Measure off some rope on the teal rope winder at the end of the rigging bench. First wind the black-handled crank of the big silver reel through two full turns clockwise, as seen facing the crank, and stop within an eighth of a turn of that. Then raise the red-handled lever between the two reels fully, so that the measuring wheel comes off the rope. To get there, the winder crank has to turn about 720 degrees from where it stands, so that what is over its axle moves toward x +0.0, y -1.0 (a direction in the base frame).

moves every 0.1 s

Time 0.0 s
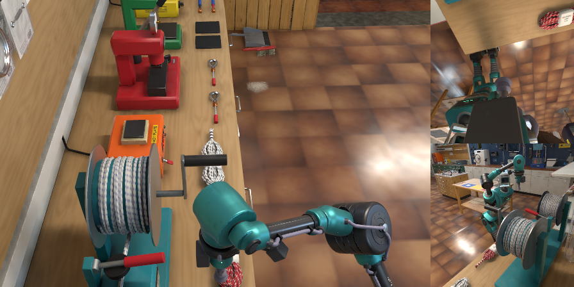C543 R502683352500600500497500600040e564672369

hold
R500500503497502503500
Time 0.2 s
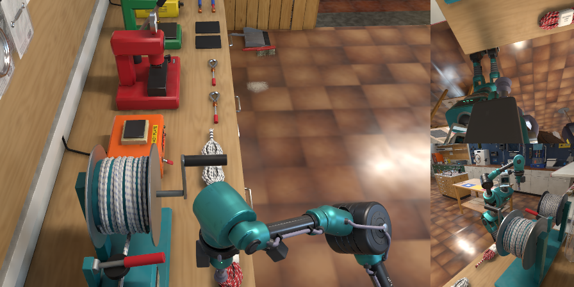C543 R502683352499600499497501600040e564672369

R500501507492505509500
R500501511489507512500
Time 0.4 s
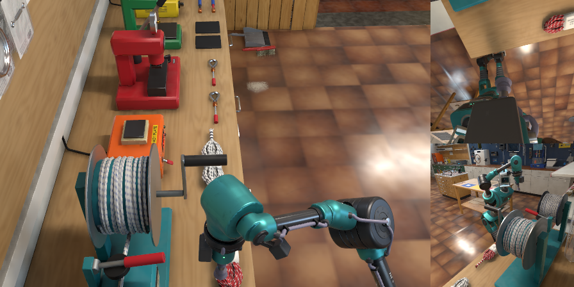C543 R502683354491599492502508600040e566673373

R500501512488508512500
R499501512489508512500
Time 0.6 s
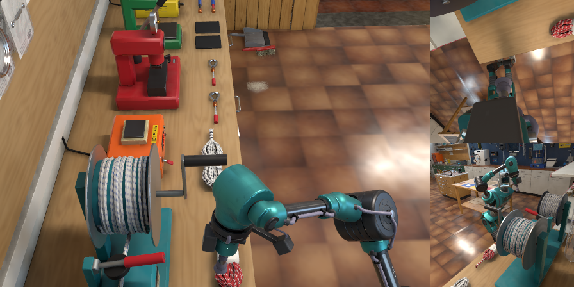C543 R502684356481597484507517598040e570675378

R500501513489508512500
R500502514488508513500
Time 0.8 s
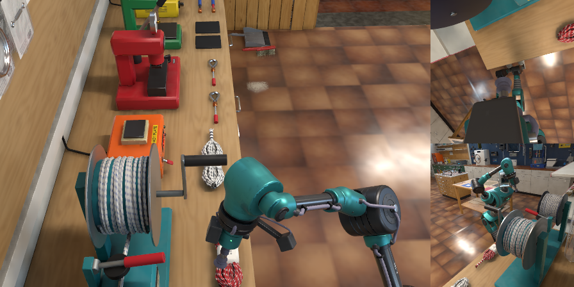C543 R502684359471593478511526596040e574678384

R500502515488508513500
R500501516489508512500
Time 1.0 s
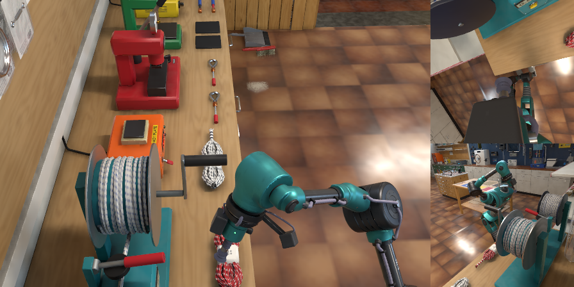C543 R502684363460587472513536592040e578683389

R499501517489508512500
R499502519489508513500
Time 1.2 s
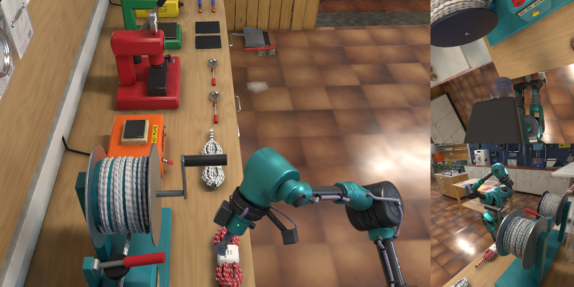C543 R502685367450580468515545588040e582688394

R500503520488508513500
R500503521488508512500
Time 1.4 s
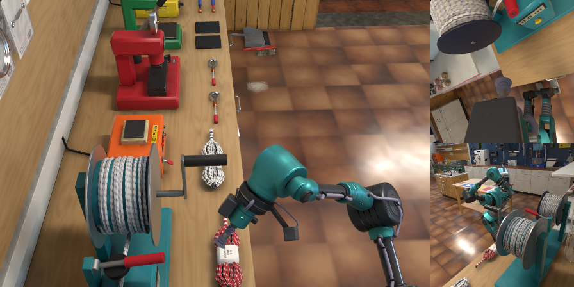C543 R502685371441572464516555582040e585695399

R499502522489508512500
R499502523489507512500
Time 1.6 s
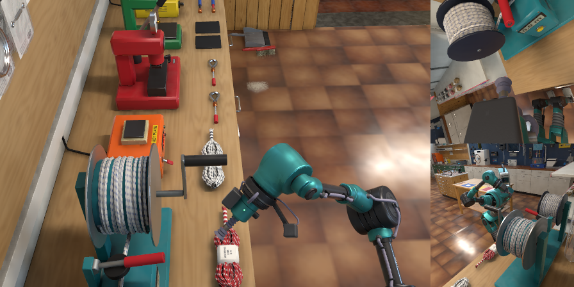C543 R502686376432563462515563577040e587702403

R499503524489508512500
R499503525489508512500
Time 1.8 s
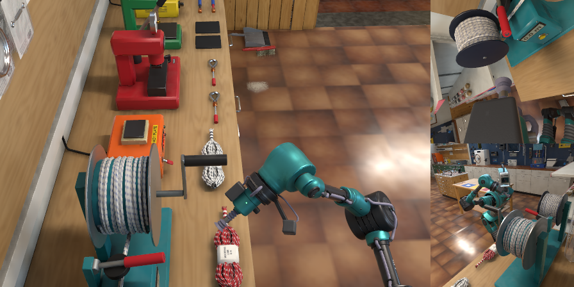C543 R501686382424552461513570570040e588711406

R499503525489508513500
R499503526489508513500
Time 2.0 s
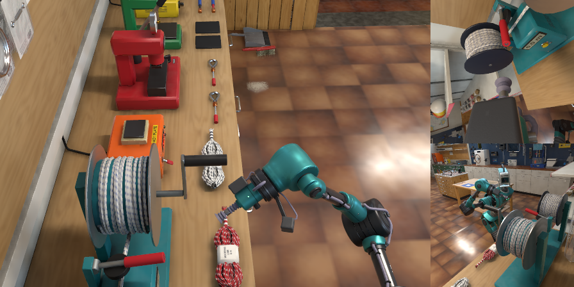C543 R501687388417541462510577563040e588720408

R499503526489508512500
R499503526489508512500
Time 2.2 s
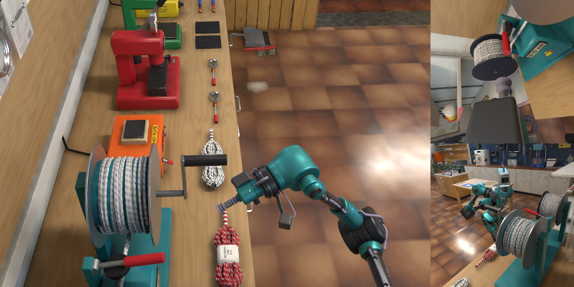C543 R501688394412530464506583555040e588728409

R499503525488508513500
R499503524488508513500
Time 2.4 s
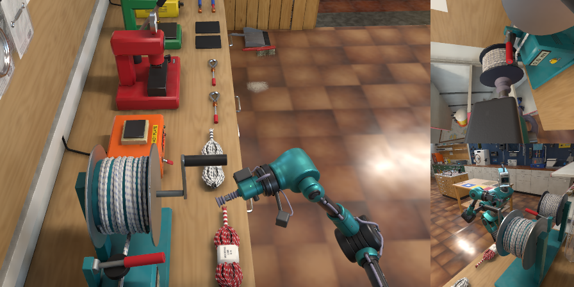C543 R501688399407518467500588547040e587736408

R499502523489508512500
R500502521489508512500
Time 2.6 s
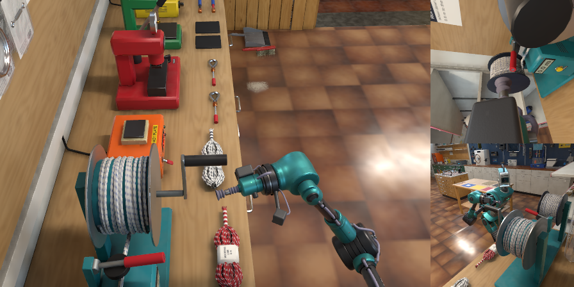C543 R501689404404506472495592540040e587743408

R500502519489508513500e501525495
R499502517489508513500
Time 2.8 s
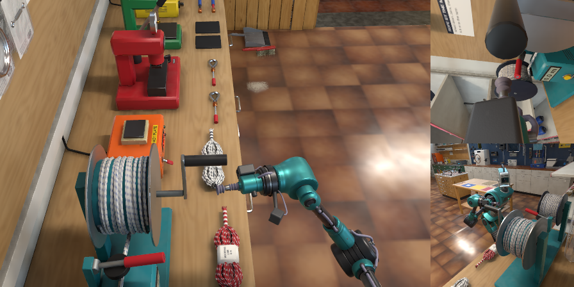C543 R501689408403495478488594532040e587749406

R499502514489508512500
R499501509492506509500
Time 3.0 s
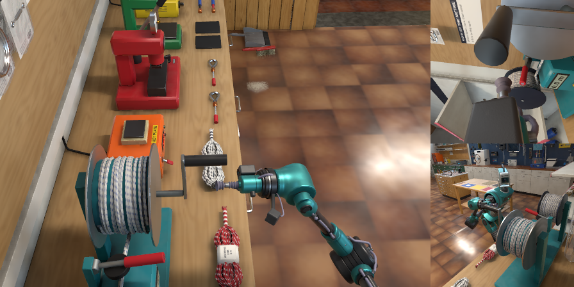C543 R501689411402485485481595526040e587754405

R500501503496502504500
R500501500499500501500
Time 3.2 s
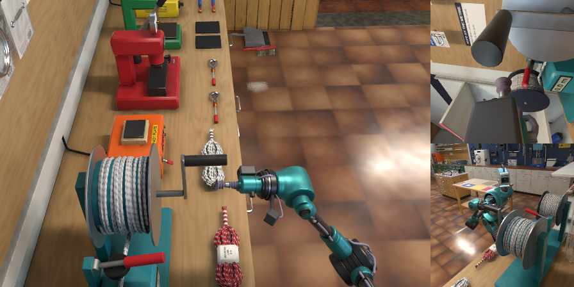C543 R501690411403483486480595524040e587756404

R500500500
hold
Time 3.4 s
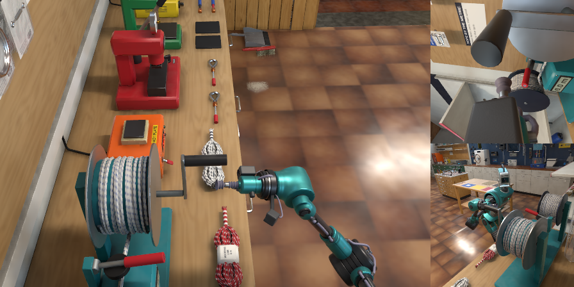C543 R501690411403483486479595524040e587756404

R498496508500502501500
R496490521499504502500
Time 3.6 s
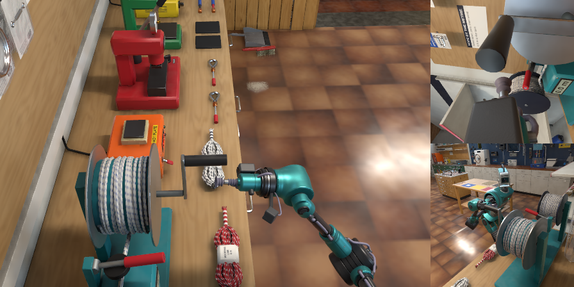C543 R500688414403481488479595524040e586755405

R496489529499505502500
R498491531499506502500
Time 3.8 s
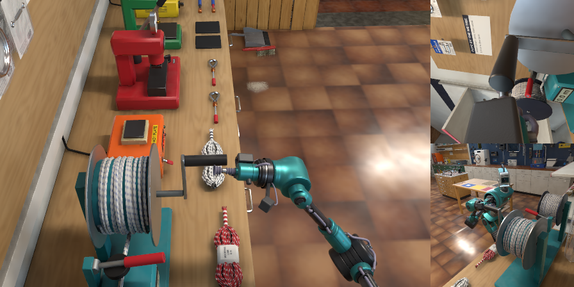C543 R499686421402480492478595524040e586752406

R499496534499508501500
R499500539499509500500
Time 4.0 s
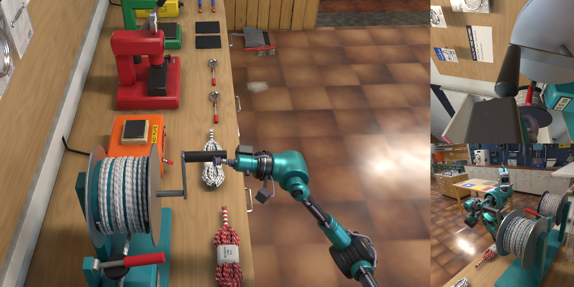C543 R499685428402479498479595525040e586750406

R498508546499509498500
R498518549499510496500
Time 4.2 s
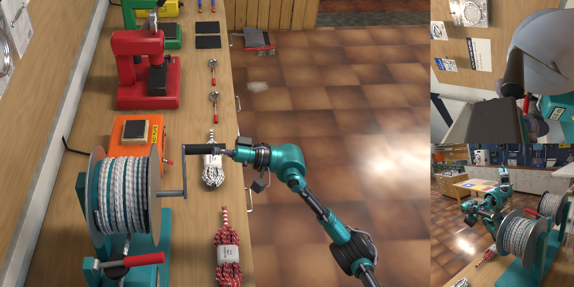C543 R498687438402481504483595526040e586748407

R499529547499510494500
R499538542499508493500
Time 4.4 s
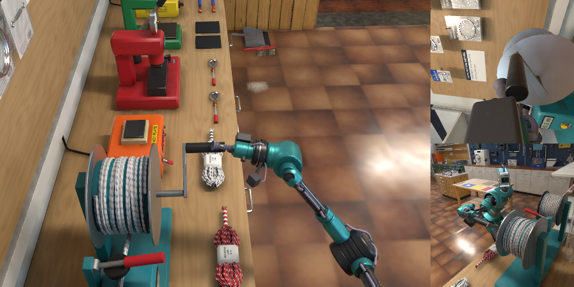C543 R498694448402486512489596526040e586747407

R498546533499506491500
R498551523500505489500
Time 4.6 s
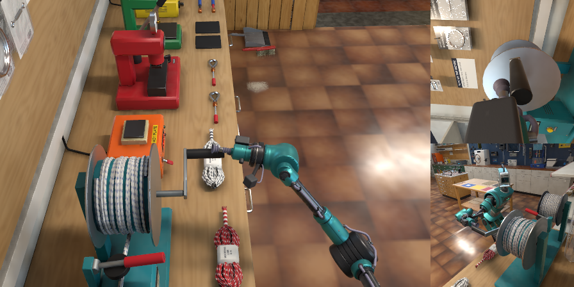C543 R498704454401493516497597526040e586749406

R499555512500503489500
R500556501499500489500e508522494
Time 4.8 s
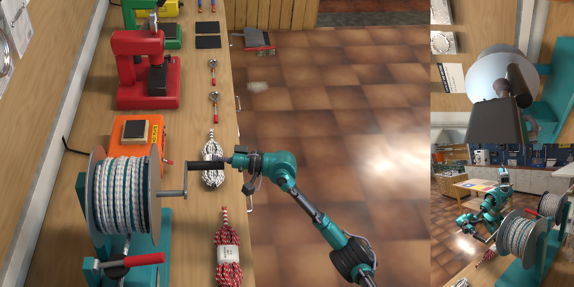C543 R498716456402501517506596526040e587753405

R500555489499497489500
R500551478499495490500
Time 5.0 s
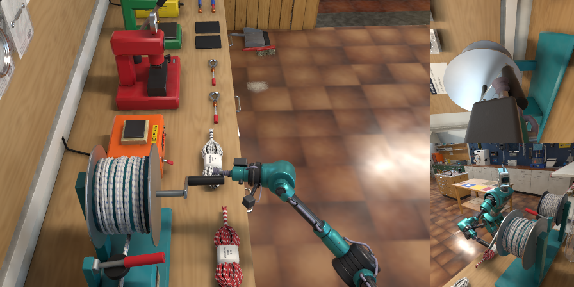C543 R498728453402509515513596525040e589759404

R500545467499493491500
R501538459499492492500
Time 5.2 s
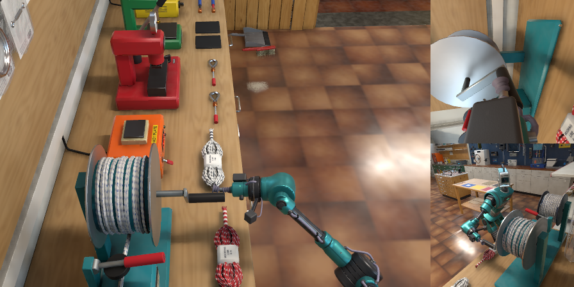C543 R498737445402516510518595525040e591765401

R501528452499490494500
R501517446499489497500
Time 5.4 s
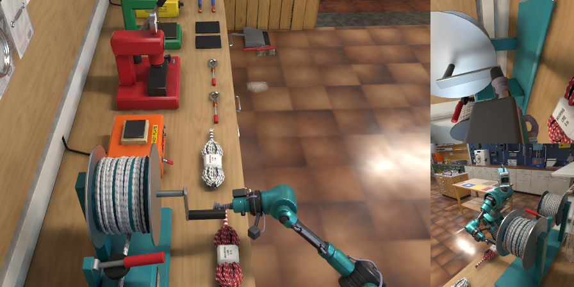C543 R499742435402520502520595526040e594770398

R501505444499488499500
R501494445499488501500
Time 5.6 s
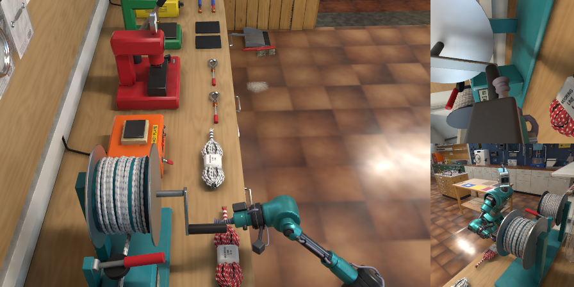C543 R499743423402520493518595527040e596774396

R501483447499489503500
R502472451499490506500
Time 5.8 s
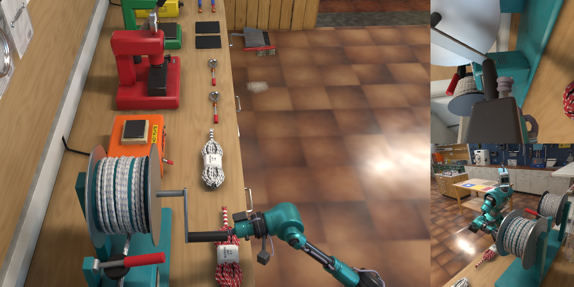C543 R499738411403517486513595527040e597775395

R501462459498492508500
R501455467498493509500
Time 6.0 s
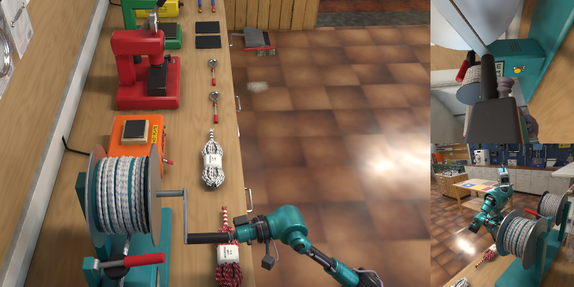C543 R500730403403511480505596526040e595775395

R501449477499495510500
R501445488499498511500
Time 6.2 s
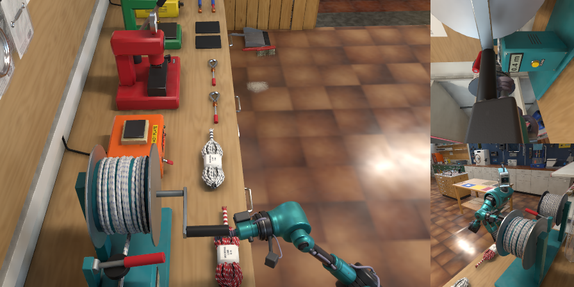C543 R500718399403503477497597525040e592772397

R501445500499500512500
R500445511499502512500
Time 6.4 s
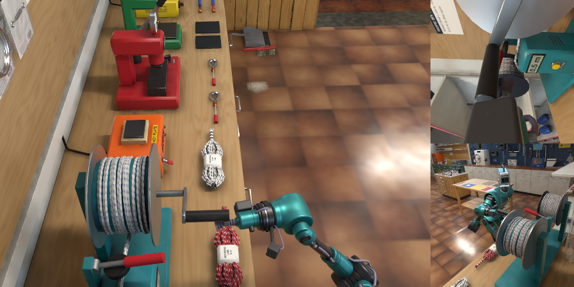C543 R500706400403494477489596524040e589768399

R500450522499505510500
R500455531498507509500
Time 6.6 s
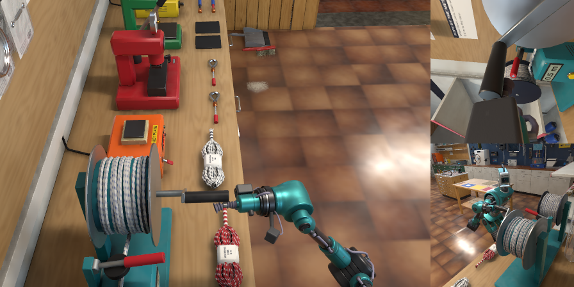C543 R499696405403487481482595524040e587762402

R499463540498508507500
R499472548499510505500
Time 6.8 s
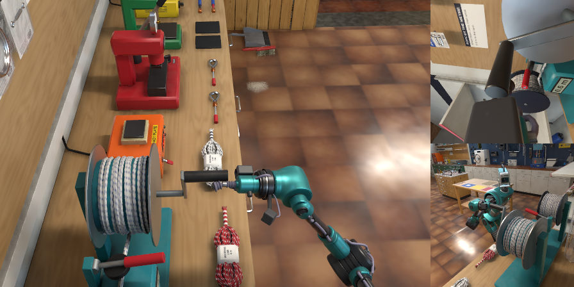C543 R499688415402482487479595524040e585756404

R499483553499511504500
R498495555499511501500
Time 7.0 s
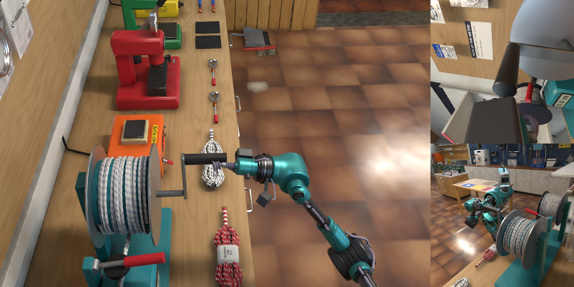C543 R499685426402479496479594525040e585751406

R498507554499511499500e503487504
R498518553499511497500
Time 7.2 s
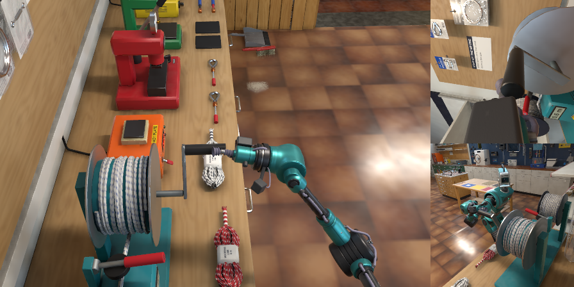C543 R499687438402481504482595526040e585748406

R498528549499510494500
R498537542499509492500
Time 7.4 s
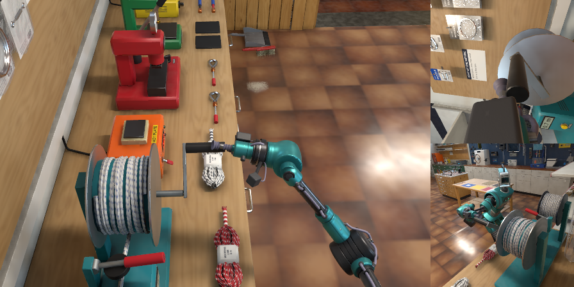C543 R498693448402485511489596527040e586747407

R499546533499507491500
R499552524499504490500
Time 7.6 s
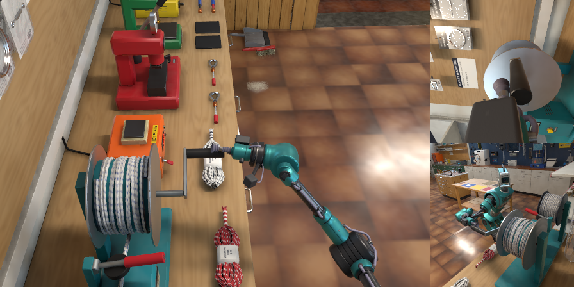C543 R498704454402492516497596526040e586749406

R499555512499502489500
R499557501499500488500
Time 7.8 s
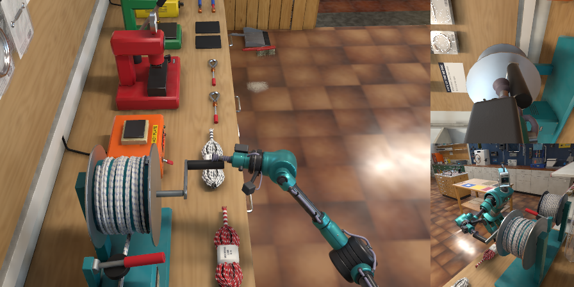C543 R498715456401500517505597526040e586753405

R499556489499498488500
R500552478499496489500e512527490
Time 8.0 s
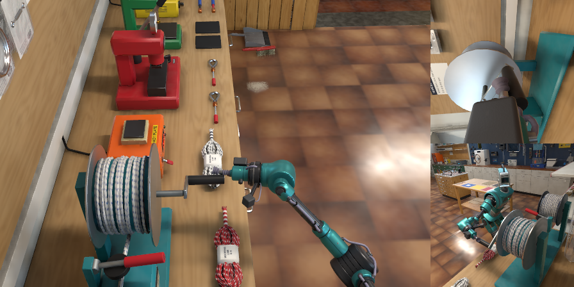C543 R498727453402509515513596525040e588759403

R500545468499493491500e514526489
R500539459499491492500e514525488
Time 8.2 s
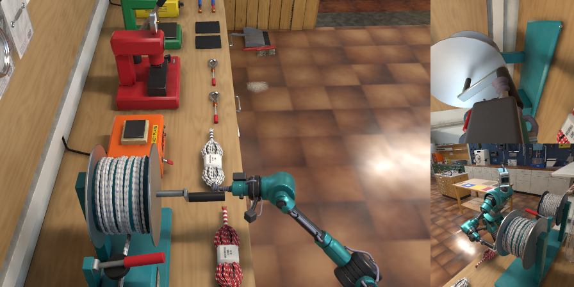C543 R498736446402516510518595525040e591764401

R501529452499490494500
R501518447499489496500
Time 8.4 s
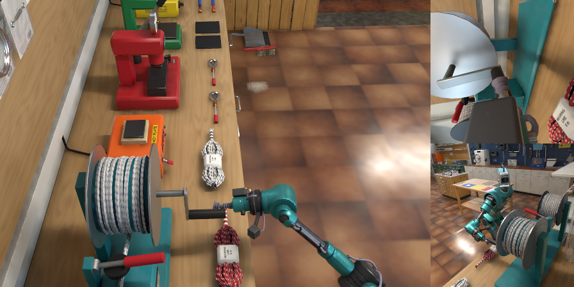C543 R499742435402520502520595526040e594770398

R501506444499488499500
R502495444499488501500
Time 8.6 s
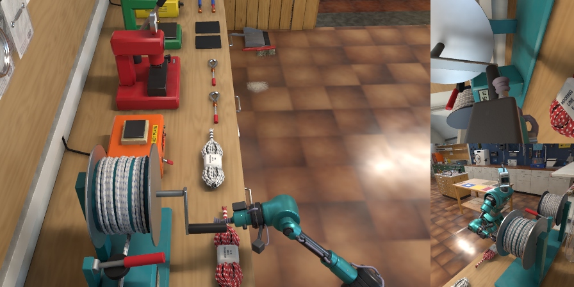C543 R499743423402520493518595527040e596773396

R502484447499489503500
R501473452499490506500
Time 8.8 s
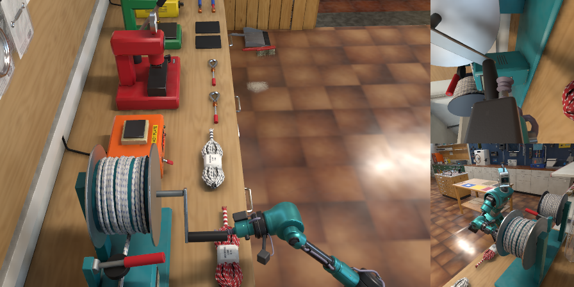C543 R499739412403517486513595527040e597775395

R501463458498491508500
R501455465498493509500
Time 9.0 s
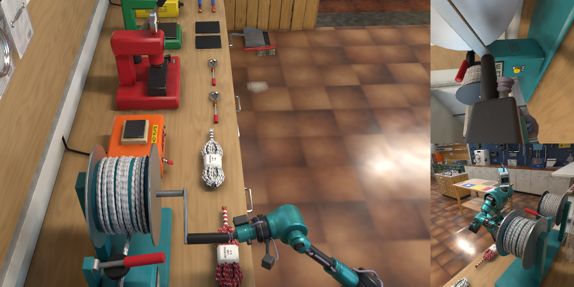C543 R500730403403511479506596526040e595775395

R501449476499496510500
R501446487499498511500
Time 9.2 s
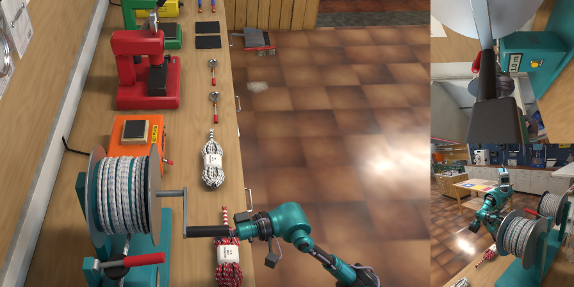C543 R500719399403504477498597525040e592772397

R501445499499500512500
R500445510499502512500
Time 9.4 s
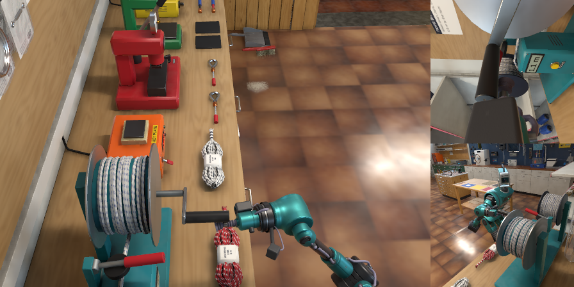C543 R500707400403495477489596525040e589768399

R500449522499504510500
R500454531498506509500
